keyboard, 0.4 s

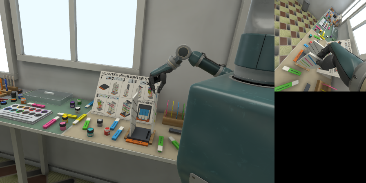R 115 266 839, 1 100 0, -97 1 23, 1, tips 15 36 124, 24 52 126, 6 52 124, -10 42 56, -22 42 51. Base. Camera 542, 3 32 95, 100 -8 0

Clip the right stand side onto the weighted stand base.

> a15 f21 s8 i3 e1 j1 x1
